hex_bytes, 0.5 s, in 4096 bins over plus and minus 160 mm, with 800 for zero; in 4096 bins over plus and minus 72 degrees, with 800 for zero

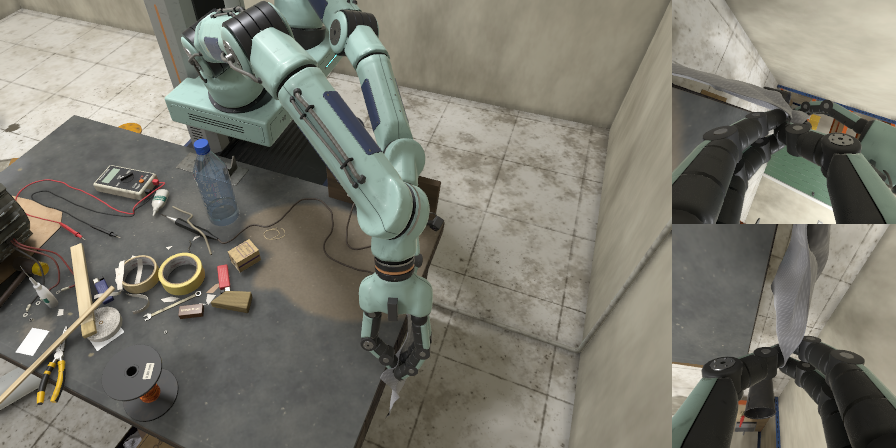R 69 764 357, 4 92 -39, 98 -11 -15, 0, tips 0 -5 176, 15 4 177, -15 4 179. L 93 768 504, -4 32 -95, 31 -90 -31, 0, tips 0 0 174, 15 -6 179, -15 -7 179. Camera 1305, -3 75 66, 100 4 0

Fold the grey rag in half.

8945D497C6AE803886FFF8008008008008008008008008006C85C886685C80B8B8FFF800800800800800800800800800
